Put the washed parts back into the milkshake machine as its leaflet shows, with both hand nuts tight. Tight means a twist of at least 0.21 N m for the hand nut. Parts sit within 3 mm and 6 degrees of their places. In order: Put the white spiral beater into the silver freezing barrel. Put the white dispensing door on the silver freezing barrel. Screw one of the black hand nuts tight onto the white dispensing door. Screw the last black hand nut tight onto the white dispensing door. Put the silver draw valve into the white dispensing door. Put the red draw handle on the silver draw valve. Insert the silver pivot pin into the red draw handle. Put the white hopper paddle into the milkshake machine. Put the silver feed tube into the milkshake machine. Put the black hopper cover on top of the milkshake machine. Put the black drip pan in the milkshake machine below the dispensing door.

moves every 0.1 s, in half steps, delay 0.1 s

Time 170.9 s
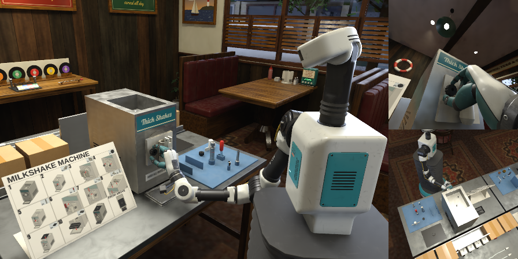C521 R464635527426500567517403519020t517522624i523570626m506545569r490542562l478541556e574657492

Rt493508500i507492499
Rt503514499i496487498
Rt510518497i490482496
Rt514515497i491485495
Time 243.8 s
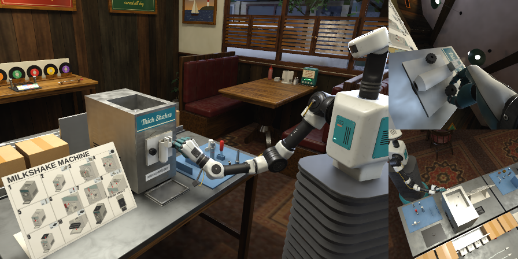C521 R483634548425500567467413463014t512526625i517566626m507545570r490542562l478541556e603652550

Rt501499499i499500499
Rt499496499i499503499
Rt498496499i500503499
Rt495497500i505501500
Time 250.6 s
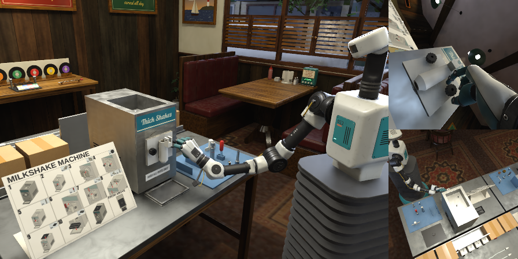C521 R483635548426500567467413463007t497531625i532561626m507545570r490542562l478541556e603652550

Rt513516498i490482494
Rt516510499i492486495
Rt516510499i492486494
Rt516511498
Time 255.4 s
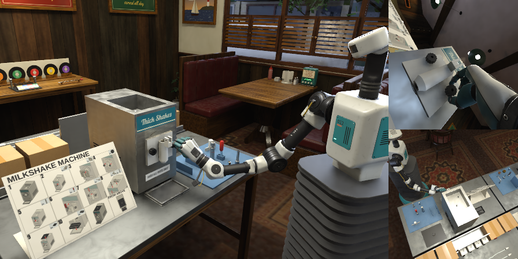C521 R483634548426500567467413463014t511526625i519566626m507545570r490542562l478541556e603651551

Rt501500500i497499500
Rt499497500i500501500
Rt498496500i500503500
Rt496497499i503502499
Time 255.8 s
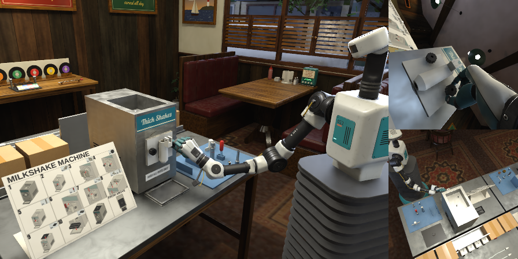C521 R483634548426500567467413463018t515524625i515569626m507545570r490542562l478541556e603651550

Rt491500499i509499499
Rt486504500i514495500
Rt485508500i514492500
Rt491509500i508491500
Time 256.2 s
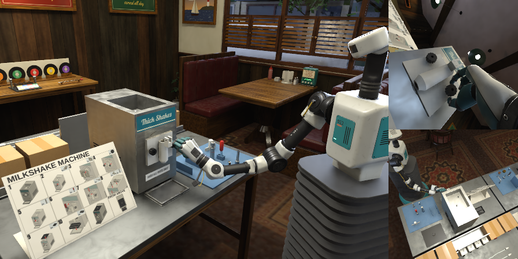C521 R483635548426500567466413463017t503524625i527567625m507545570r490542562l478541556e603652550

Rt502512499i499489498
Rt511516499i492485496
Rt514516498i490482494
Rt515510499i492486495
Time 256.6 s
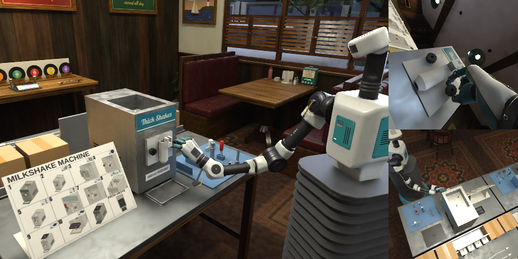C521 R483635548426500567467413463004t499533624i530560625m507545570r490542562l478541556e603652550

Rt516510499
Rt516511498i492486494
Rt515513496i492485493
Rt515515496i492484493
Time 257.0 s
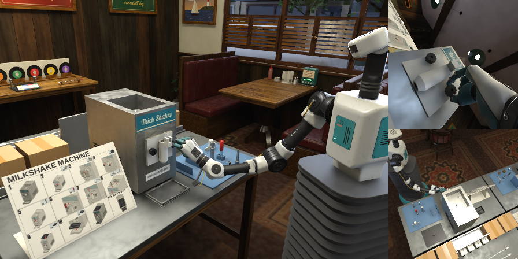C521 R483634548425500567467413463009t504529625i527562626m507545570r490542562l478541556e603651550

Rt514516495i493483493
Rt513518494i494482493
Rt512519494
Ri499481494
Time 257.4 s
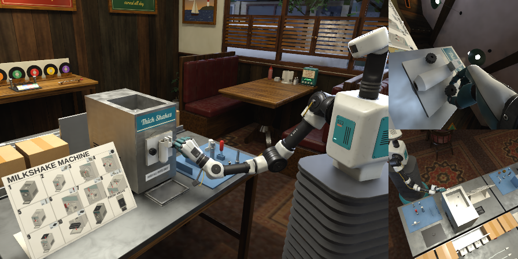C521 R483634548425500567467413463014t512526625i518566626m507545570r490542562l478541556e603651551

Rt502499499i498500499
Rt500496499i499503499
Rt498496499i500503499
Rt493498500i506500500
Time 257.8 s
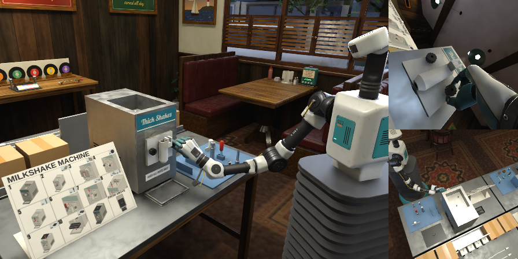C521 R483635548426500567467413463019t514523624i515569625m507545570r490542562l478541556e603651550

Rt487503500i512497500
Rt485507500i515493500
Rt489509500i511491500
Rt498510500i503490499
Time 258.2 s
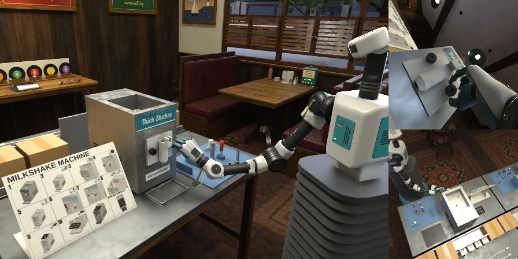C521 R483635548426500567467413463014t499526624i530565625m507545570r490542562l478541556e603652550

R502496499t508514500i495486497
Rt513517498i490483494
Rt515511499i491485495
Rt516511499i492486495
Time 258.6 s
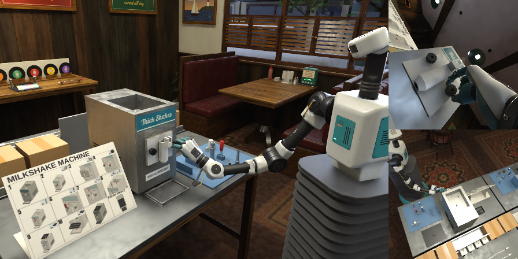C521 R483635548426500567466413463004t499533624i530560625m507545570r490542562l478541556e603651550

Ri492486494
Rt515513497
Rt515515496i492484493
Rt515516495i493483493
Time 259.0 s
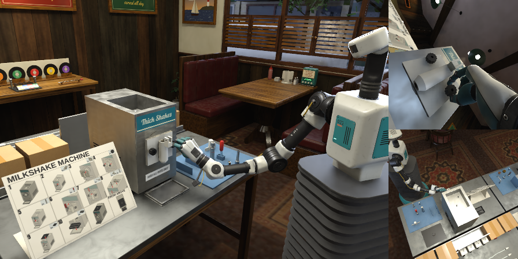C521 R483634548426500567467413463010t504529625i526563626m507545570r490542562l478541556e603651550

Rt514517494i494482493
Rt512519494i495481493
hold
Rt502500499i496500499
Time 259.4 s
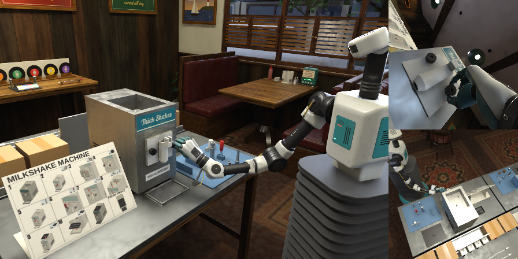C521 R483634548426500567467413463014t514526625i517566626m507545570r490542562l478541556e603651551

Rt500497499i499502499
Rt499496499i500503499
Rt496497500i504501500
Rt490500500i510498500
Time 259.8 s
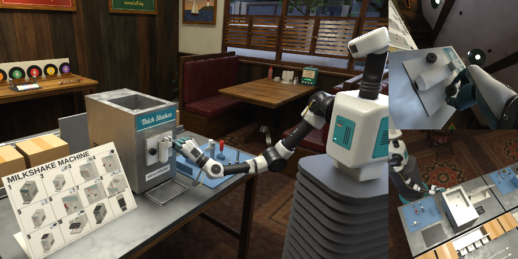C521 R483635548426500567467413463020t514522624i515570625m507545570r490542562l478541556e603651550

Rt484505500i514494500
Rt485509500i513492500
Rt493510500i506491500
Rt505513500i498488498
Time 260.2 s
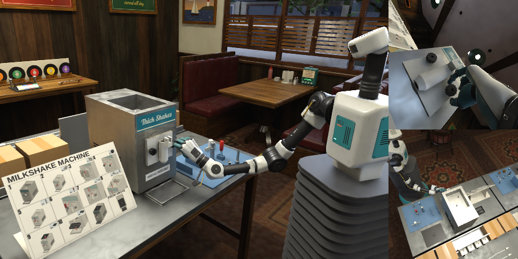C521 R483635548426500567467413463012t497527625i531564625m507545570r490542562l478541556e603651550

Rt513516498i492484495
Rt514516498i491482494
Rt515510499i491486495
Rt515510498i491486494
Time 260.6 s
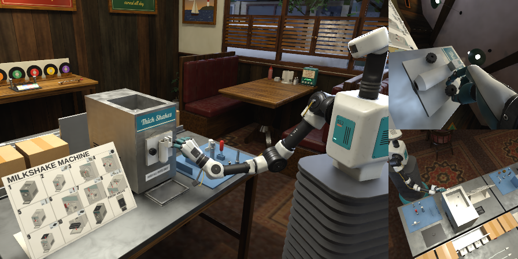C521 R483634548426500567467413463004t500533625i531559626m507545570r490542562l478541556e603651550

Rt516511498i491486494
Rt515514496i492485493
Rt515515495i492484493
Rt515517495i493483493
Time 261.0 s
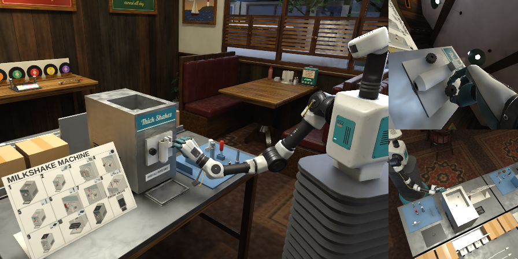C521 R483634548425500567467413463011t505528625i525564626m507545570r490542562l478541556e603651550

Rt513518494i495482493
Rt511519494i497481493
Rt509520494i499481494
Rt501498499i498501499
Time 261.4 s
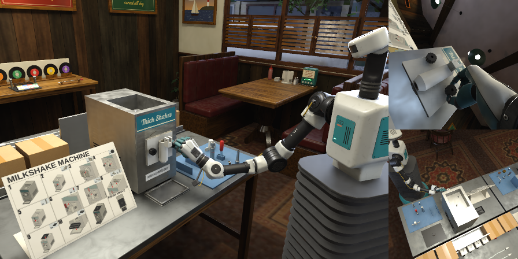C521 R483634548425500567467413463015t514526625i516567626m507545570r490542562l478541556e603651551

Rt499496500i500503500
Rt497496500i502503500
Rt492499500i508500500
Rt486503500i513496500
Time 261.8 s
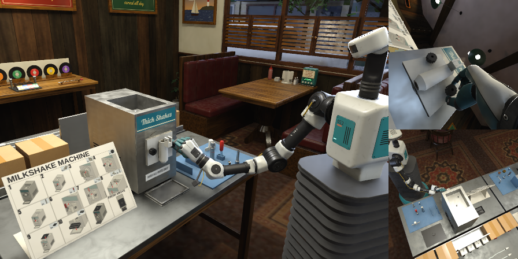C521 R483635548426500567466413463020t513522625i516570626m507545570r490542562l478541556e603651550

Rt485507500i515492500
Rt490509499i510491499
Rt500511499i501489498
Rt510515499i493485496
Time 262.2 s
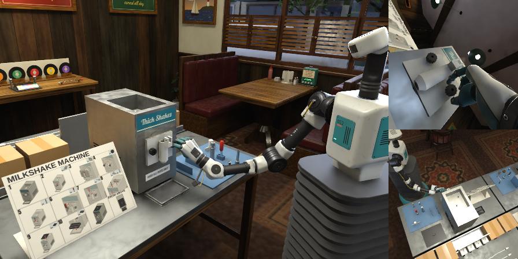C521 R483635548426500567467413463008t497530624i532562625m507545570r490542562l478541556e603651550

Rt514516498i490483494
Rt515511499i491486495
hold
Rt516511498i492486494
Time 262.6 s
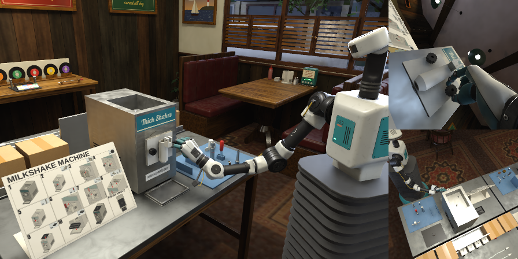C521 R483635548426500567467413463006t501532625i529560626m507545570r490542562l478541556e603651550

R503496501t515513497i492485494
Rt515515496
Rt514517495i493483493
Rt513518494
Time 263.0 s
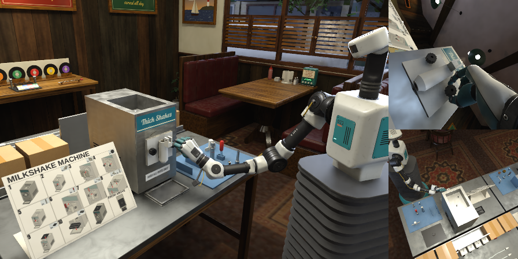C521 R483634548425500567467413463012t507527625i524564626m507545570r490542562l478541556e603651550

Ri495482493
Rt509520494
Rt501499499i498500499
Rt498496499i500503499
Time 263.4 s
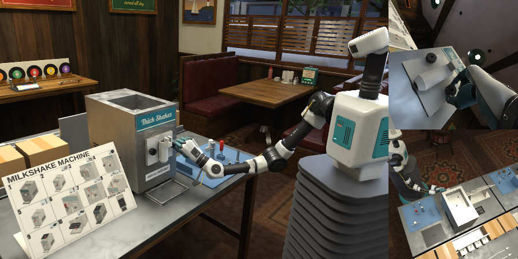C521 R483634548426500567467413463015t516526625i515567626m507545570r490542562l478541556e603651551

Ri501503500
Rt494498500i505501500
Rt488501500i511497500
Rt484506500i514493500
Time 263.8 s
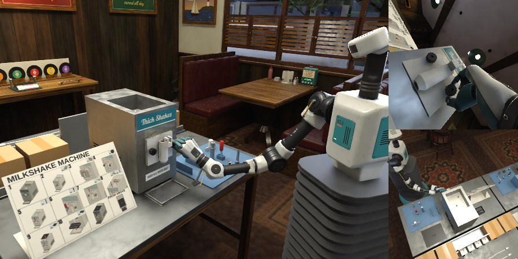C521 R483635548426500567467413463020t511522624i518570626m507545570r490542562l478541556e603651551

Rt486508500i512492500
Rt496510500i505491499
Rt506514499i496487497
Rt514517498i491483495
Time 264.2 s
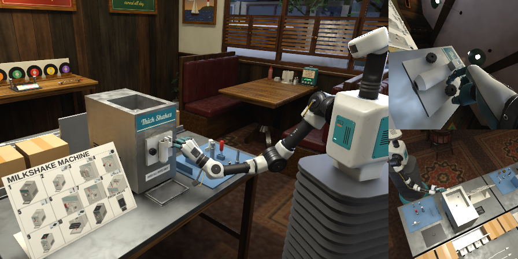C521 R483634548426500567467413463006t497531625i532561625m507545570r490542562l478541556e603651550

Rt515510499
Rt514508499i492486495
Rt514509499
Rt514510498i492485494
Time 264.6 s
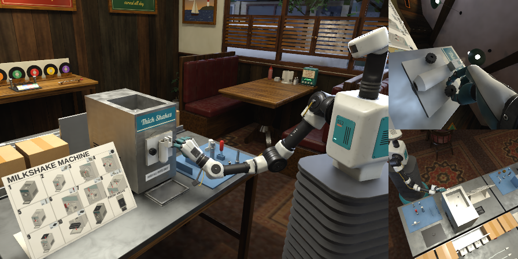C521 R483634548425500567467413463005t502533625i529561626m507545570r490542562l478541556e603651551

Rt514512496i492485493
Rt515513496i492484493
Rt514515495i493483493
Rt513517494i495482493
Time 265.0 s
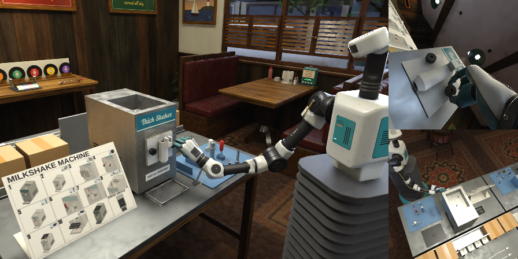C521 R483634548425500567467413463012t507528625i522565626m507545570r490542562l478541556e603651551

Rt511519494
Rt503500499i497499499
Rt501497500i499501500
Rt500495500i500503500
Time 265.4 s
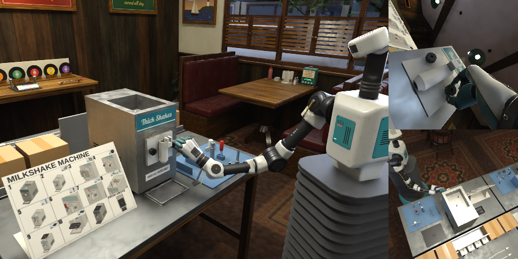C521 R483634548426500567467413463016t514525625i515568626m507545570r490542562l478541556e603651551

Rt497497500i502501500
R502496499t491500500i508499500
Rt486505500i514495500
Rt485508499i514492499
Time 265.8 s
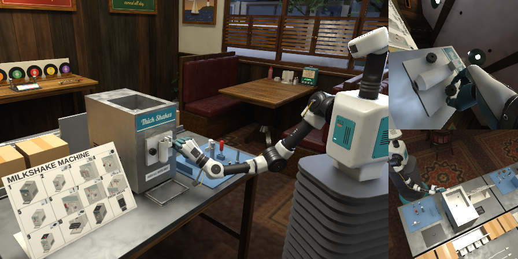C521 R483635548426500567466413463020t508522625i521569626m507545570r490542562l478541556e603651550

Rt491509500i508491499
Rt502511500i499489498
Rt511516499i492485496
Rt514517497i490482494
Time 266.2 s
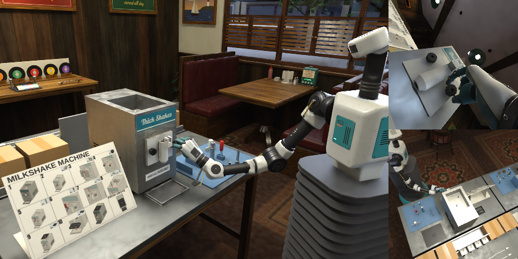C521 R483634548426500567467413463005t498532625i531560625m507545570r490542562l478541556e603651550

Rt516511499i492486495
hold
Rt516512498i493485494
Rt515514496i493485493
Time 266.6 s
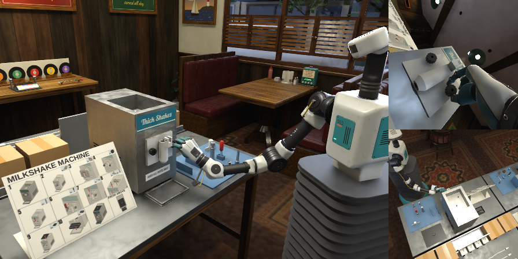C521 R483634548425500567467413463008t502530625i528561626m507545570r490542562l478541556e603651551

Rt515515495i492484493
Rt514516495
Rt514518494i494482493
Ri496482493
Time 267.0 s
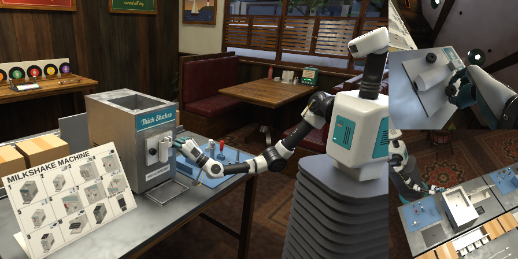C521 R482634548425500567467413463013t509527625i521565626m507545570r490542562l478541556e603651551

hold
Rt502499499i497501499
Rt500496500i499503500
Rt499496500i501503500
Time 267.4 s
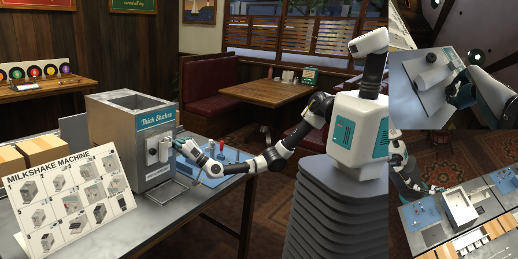C521 R482634548425500567467413463017t514525625i515568625m507545570r490542562l478541556e603651551

Rt493498500i506500500
Rt487502500i512497500
Rt484507500i514493500
Rt489509500i511491500
